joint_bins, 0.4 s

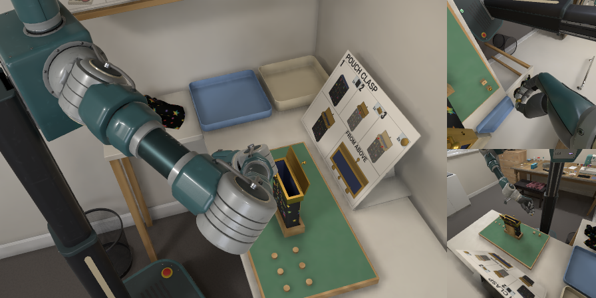R joints 47 76 -91 115 -55 33 -2, 354 -145 200, 60 62 -51, -80 46 -38, 4, tips 14 37 124, 24 56 125, 6 56 126, -10 43 57, -22 42 51. Torso joints 906. Base. Camera -58 -823 1066, 34 61 -72, 82 -57 -9

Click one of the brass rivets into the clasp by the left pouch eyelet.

65 134 166 121 244 106 10 0 128 128 128 128 128 128 128 128 128 128 128 128 128 128 128 128 128 128 128
